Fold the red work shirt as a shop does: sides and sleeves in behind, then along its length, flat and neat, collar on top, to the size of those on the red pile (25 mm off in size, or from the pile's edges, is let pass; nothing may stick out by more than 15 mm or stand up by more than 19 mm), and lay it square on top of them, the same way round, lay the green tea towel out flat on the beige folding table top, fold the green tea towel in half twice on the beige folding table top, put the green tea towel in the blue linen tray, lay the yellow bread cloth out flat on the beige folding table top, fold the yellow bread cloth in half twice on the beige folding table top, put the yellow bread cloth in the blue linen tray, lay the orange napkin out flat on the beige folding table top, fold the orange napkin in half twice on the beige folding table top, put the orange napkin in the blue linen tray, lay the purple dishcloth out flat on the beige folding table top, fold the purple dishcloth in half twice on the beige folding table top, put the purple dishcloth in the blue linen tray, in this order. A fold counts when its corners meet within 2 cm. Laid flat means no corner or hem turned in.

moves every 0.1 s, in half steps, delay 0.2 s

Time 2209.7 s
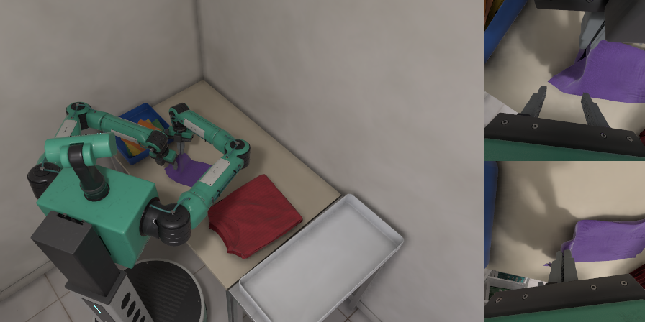C552 R425863548495596473598500480002e492801495 L413864529507598516593499463062e322805551

L481508509512532496500
L483510508510532497500
L489514506508524497500
L493518507506516497497
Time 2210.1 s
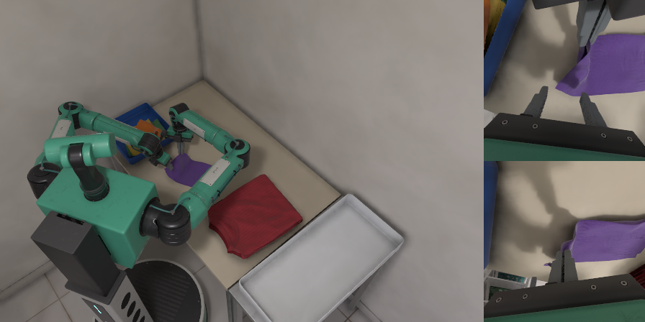C552 R425863548495596473598500480002e492801495 L409866531515597521582500442057e315804551

L497522506504508497500
L499526506
L503528504
L506528503500500500500
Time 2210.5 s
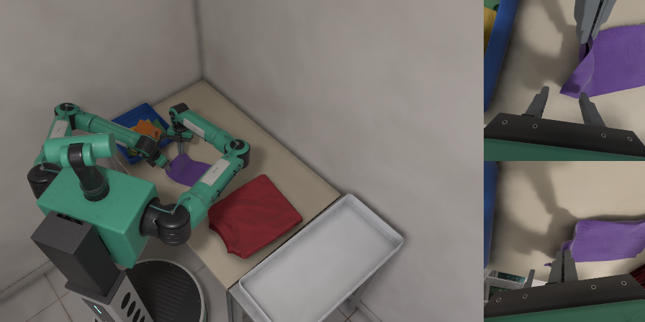C552 R425863548495596473598500480002e492801495 L407871533519595523575500434054e310806550

L506530503
L505530503500500500496
L502526502
L502522502
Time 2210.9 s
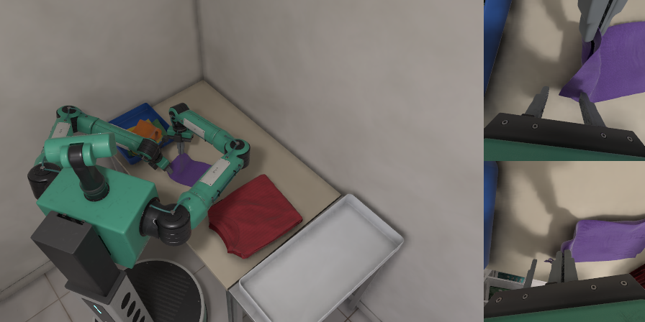C552 R425863548495596473598500480002e492801495 L408877534519596522575500434051e311809549

L500516500
L500510500
hold
hold
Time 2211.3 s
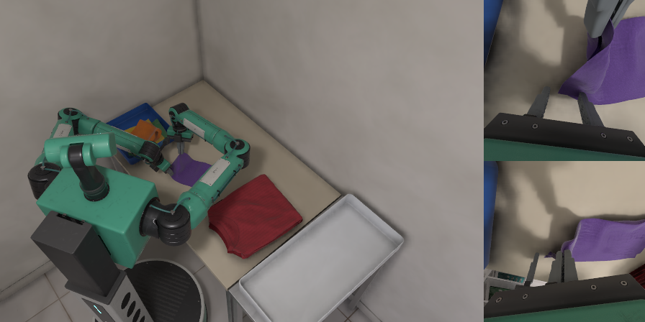C552 R425863548495596473598500480002e492801495 L409881534519595522575500434050e311812549

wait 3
L502498498498500498500
L502496498495500495500
L502494498490500487500
L502492498486500484500
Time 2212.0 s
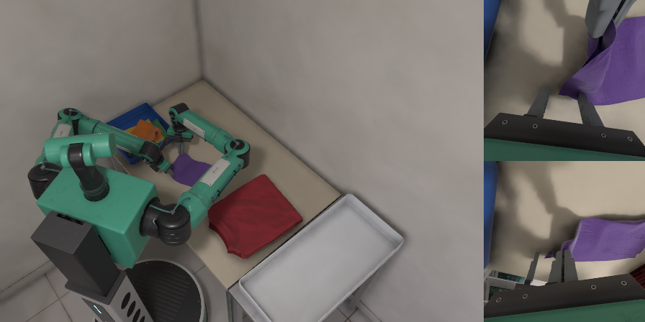C552 R425863548495596473598500480002e492801495 L409881534520596521575499434050e311812549

L502490498483500480500
L502490498483500478500
L502490498483500478500
L502490500483500482500
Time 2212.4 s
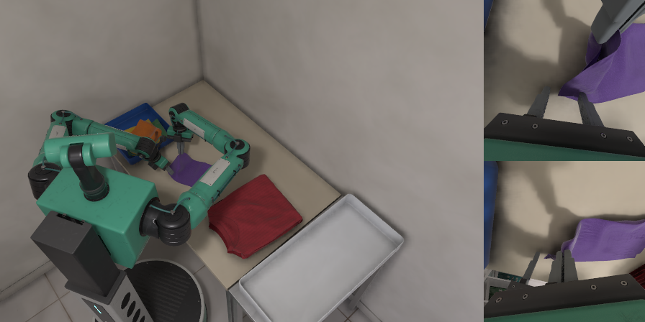C552 R425863548495596473598500480002e492801495 L409880534534594510574480435050e301813546

L502492500488500485500
L502496498493500491500
hold
hold
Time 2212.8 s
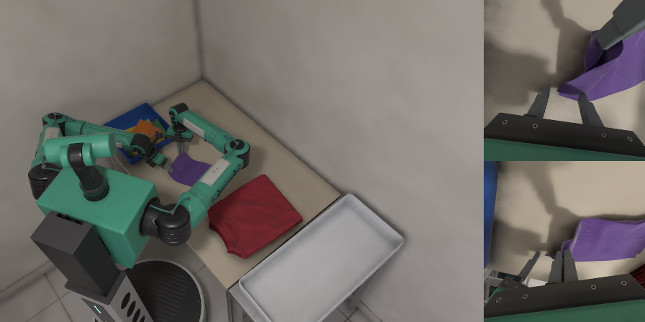C552 R425863548495596473598500480002e492801495 L410879535543590502571468438050e295814545

hold
R502496498 L502498498
R502492498 L504496497500500500505
R503486495 L506494497
R507482495 L506492497
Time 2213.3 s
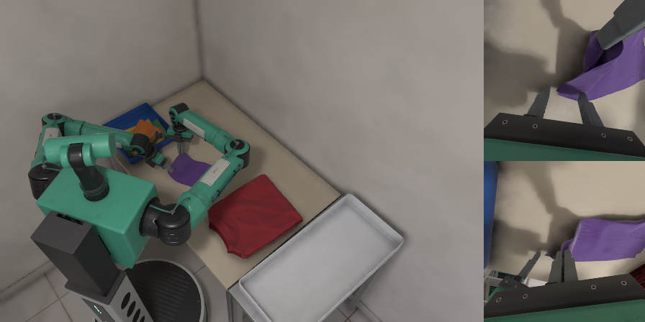C552 R425863548495596473598500480002e493801495 L410878534544590501571467438055e295815544

R509480495 L506490497
R508480497 L508490497
R508480497 L508490497
R508482497 L508492497
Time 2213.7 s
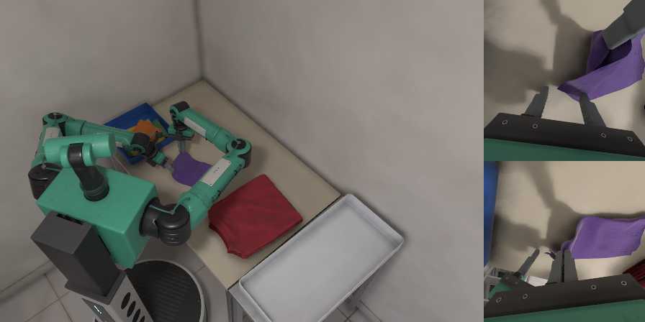C552 R427859547495596473598500480002e494799495 L411877534544590501571466438055e296814545

R506486497 L506494497
R504490497 L504496497
hold
hold
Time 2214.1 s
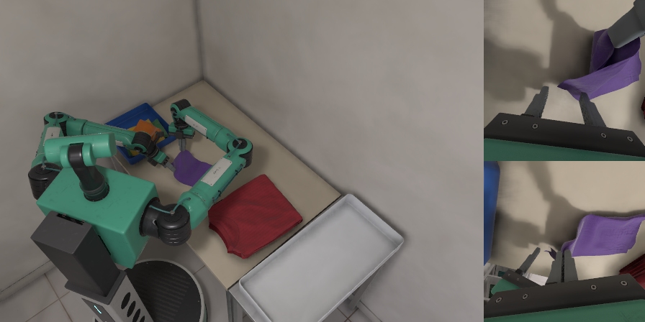C552 R428856547495596473598500480002e495798494 L412876534544590501571467438055e297814545

hold
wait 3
L499496496
R500500498 L499494492500498502500
R500502498 L498490486501494504500
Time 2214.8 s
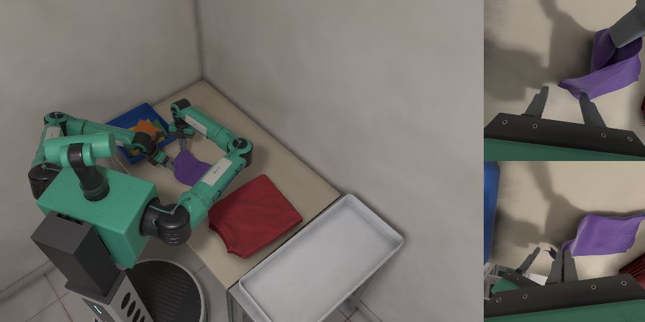C552 R428856547495596473598500480002e495798494 L412876534544590501571466438055e297814545

R498504498 L498488482501492506500
R496506499 L497486480499490506500
R496508499 L495486478499490508500
R494510499 L495484478501488508500
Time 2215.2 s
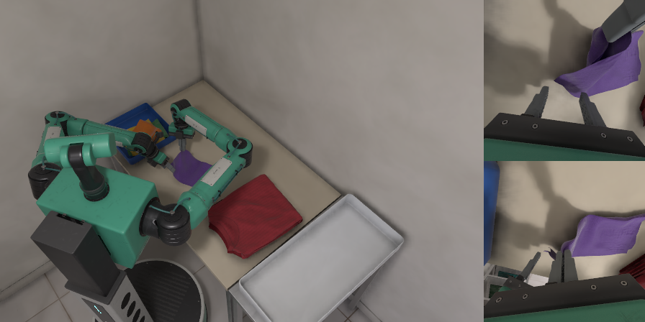C552 R428857547495596473598500480002e495798494 L412874532541591503574469441055e298813546

R492512499 L495484480501488510500
R490514499 L496486484502486514500
R488516500 L494490489505484520500
R486520500 L497490490505484522500
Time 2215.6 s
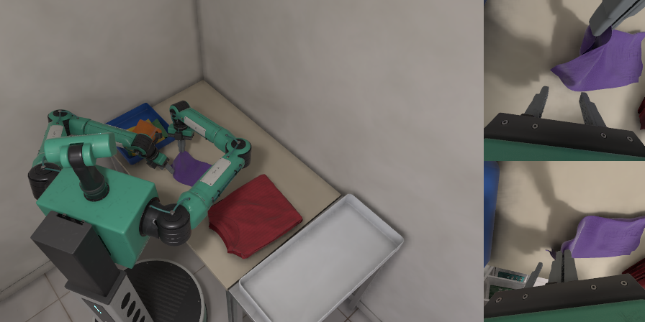C552 R426860548495596473598500480002e493800495 L411871528533594507582475449055e303811547

R484520500 L497490492505484522500
R484520500 L495492493505486520500
R484522500 L495492493505486520500
R484522500 L497492494505484520500
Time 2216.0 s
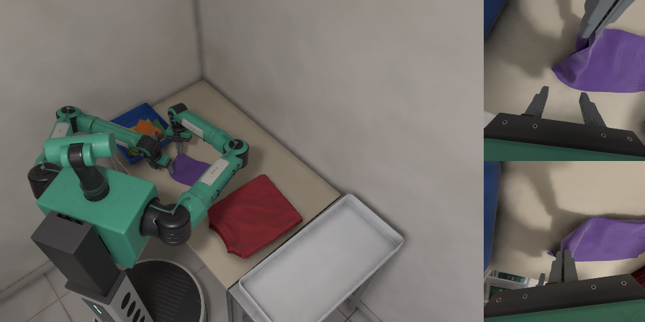C552 R423864548494596473598500480002e491801496 L410869527519597513590488457055e311809549

R484522500 L497494496505484520500
R484522502 L497498496500486514500
R484520500 L498502498497488505500
R482520500 L496504499494486501500
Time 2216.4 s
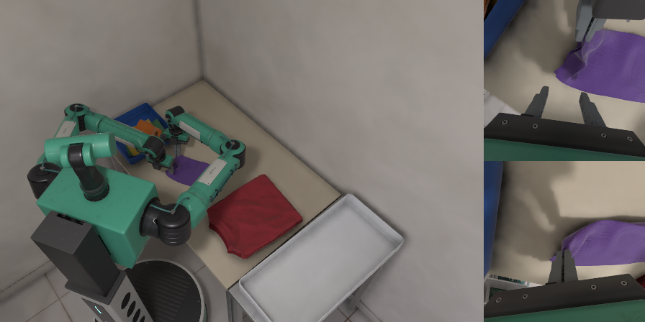C552 R420869549495596473598500480002e488804497 L409868526504598517594502467055e320807551

R484522502 L496506501494486499500
R486520502 L500506500494488499500
R488516500 L500504500496492499500
R492512499 L500502498496494501500
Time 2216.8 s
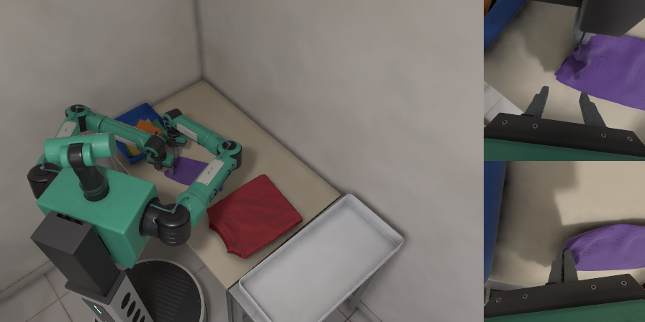C552 R416875549495596473598500480002e484807499 L409870526502599513597501477055e321808550

R496506499 L500502498498496500500
R500502498
hold
R500498498 L500498498
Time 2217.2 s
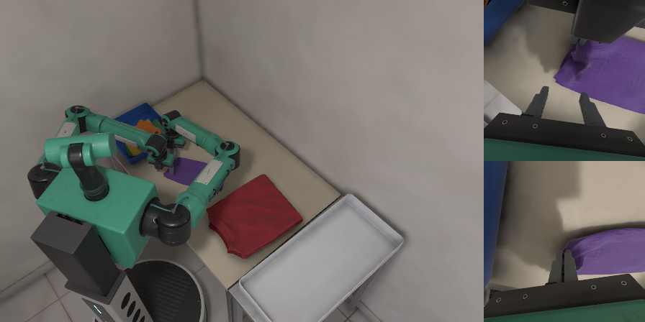C552 R415876550495596473598500480002e483808499 L409870526502599511598500480055e320809550

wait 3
R500498500498500500500 L500500498498502500500
R500498500494500501500 L498502500496506501500
R500500502488500504500 L496506503494514501500
R499502504482500504500 L495508505490520501500
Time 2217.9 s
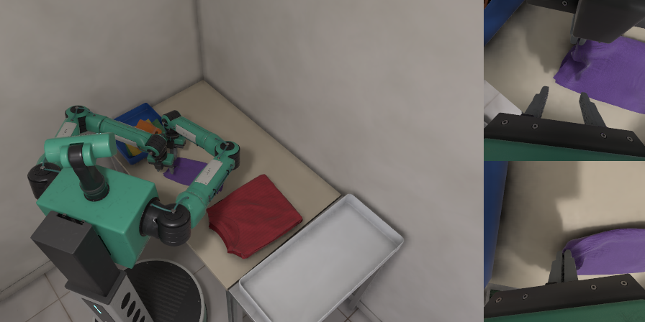C552 R415877550494596472598500480002e482809499 L408871526502599510598500479055e320809550

R499504504478500505500 L495514505488524500500
R499504504478500505500 L495516507488524500500
R501502504486500502500 L497520506492516501500
R501500504 L499522504
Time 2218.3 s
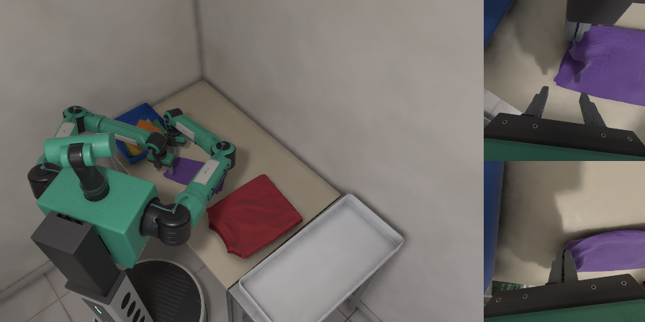C552 R415877551492592461598500480002e477810501 L408873527502600504594499467055e317810550

R500500502500500500500 L500524502
R500502500 L500524502500500500500
L502522502
R500500500 L502518502
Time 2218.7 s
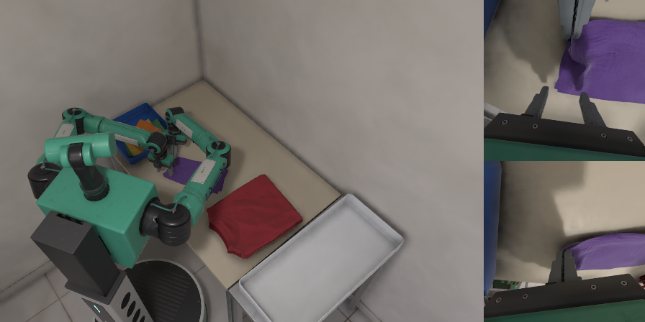C552 R415878552491589456598500480002e473811502 L407878529502600500592498460055e316812549

L502512500
R500500498 L500508498
hold
R500498498
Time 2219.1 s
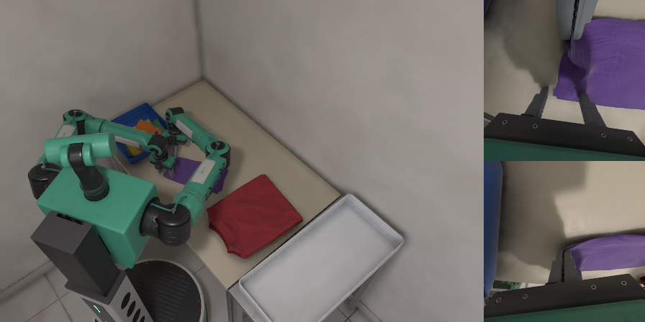C552 R415878553491589456598500480002e473812502 L407882530502600500592498460055e316814549

hold
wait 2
L502504498
L502508498
L502512498
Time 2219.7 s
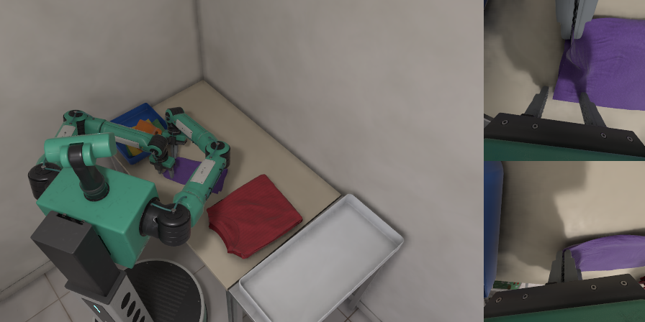C552 R415879553491589456598500480002e473812502 L407882530502600500592498460055e316814549

L500514498
hold
L500512498
L500510498
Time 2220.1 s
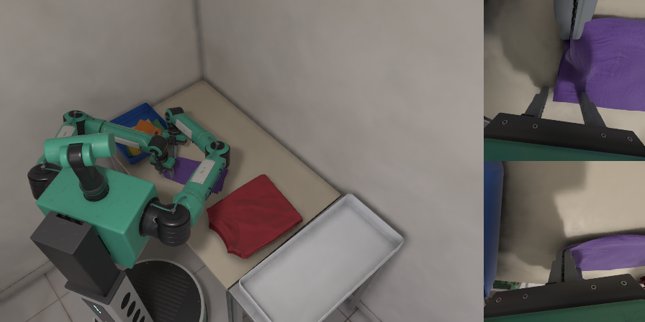C552 R414878552491589456598500480002e473812502 L408883530503600500592497460055e316815549

hold
hold
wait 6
L500512498500500502496
L502510498
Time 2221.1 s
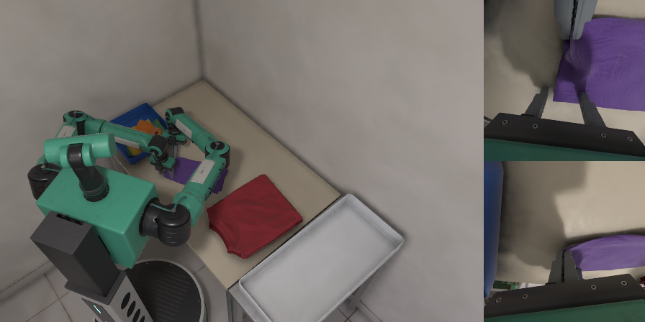C552 R415878553491589456598500480002e473812502 L408883530503600499592497460055e316815549

L503510495500500500495
L503510495
L503512495500500500495
L505510495
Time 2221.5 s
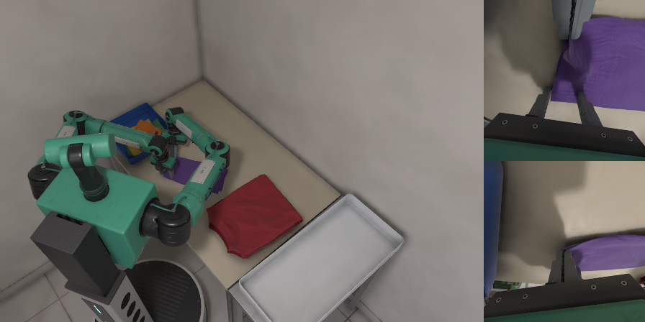C552 R415878553491589456598500480002e473812502 L408883529503600499592497460047e317815549

L505510495500500500496
L507510495
L507510495500500500496
L507510495
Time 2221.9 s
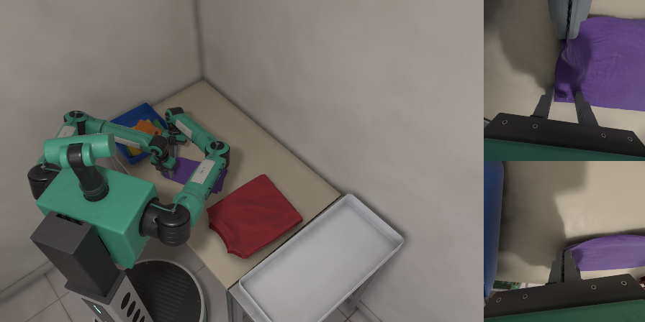C552 R414878553491589456598500480002e473812502 L409883529503600499592497460039e317815549

L505510495500500500495
L507510493
L505510495500500500496
L507510495
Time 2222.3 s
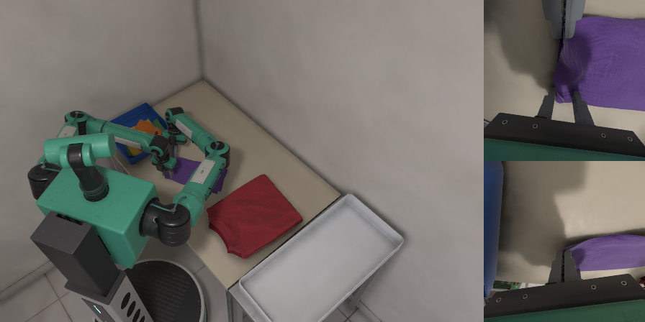C552 R415878553491589456598500480002e473812502 L410883529504600499592496460030e318815549

L503512495
L503510495500500500500
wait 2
L501510496500500502497
L503510495
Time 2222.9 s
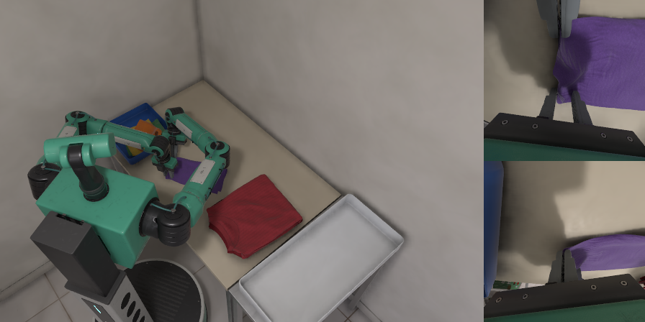C552 R415878553491589456598500480002e473812502 L411883528504600498592495460026e318816548

L503512495501498504497
hold
L501510496500500502497
hold
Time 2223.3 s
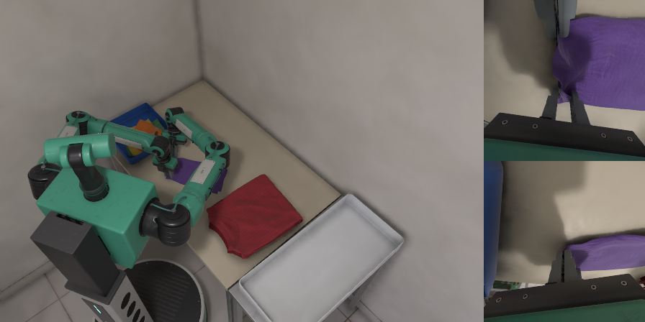C552 R415878553491589456598500480002e473812502 L411883528503600499592496461020e320816549

L501512496498500500497
L503510495
hold
hold
